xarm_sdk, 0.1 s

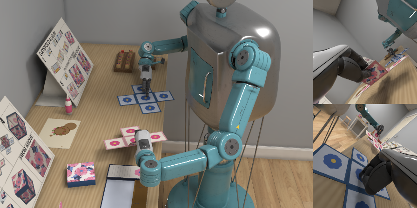R 266 -267 15, 12 27 -96, 38 88 29, 0, tips 21 44 80, 18 48 125, 6 44 75. L 457 194 115, -9 -76 -64, 8 64 -77, 0, tips 15 -41 123, 21 -52 125, 4 -53 125. Base. Camera 857 1322 1040, -32 -78 -54, -93 36 3
right.set_servo_cartesian([265.6, -267.2, 14.9, 162.8, 0.1, 156.3])
right.set_gripper_position(0)
right.move_thumb(21.3, 44.4, 80.4)
right.move_index(17.6, 48.3, 124.7)
right.move_middle(6.0, 43.5, 74.7)
left.set_servo_cartesian([456.8, 193.5, 114.7, -130.0, -0.1, 173.1])
left.set_gripper_position(0)
left.move_thumb(15.4, -40.7, 123.5)
left.move_index(20.7, -52.4, 125.0)
left.move_middle(4.2, -52.5, 125.1)
base.move(0.0, 0.0, 0.0)

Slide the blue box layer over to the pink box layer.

right.set_servo_cartesian([265.8, -266.9, 9.3, 162.9, 0.1, 156.2])
right.move_thumb(21.8, 44.3, 80.9)
right.move_index(16.7, 48.0, 124.7)
right.move_middle(6.0, 43.2, 74.9)
left.set_servo_cartesian([456.9, 193.6, 114.7, -130.0, -0.1, 173.1])
left.move_thumb(16.3, -51.2, 119.6)
left.move_index(20.2, -45.9, 122.4)
left.move_middle(4.7, -49.2, 123.5)
base.move(0.1, 0.0, 0.0)
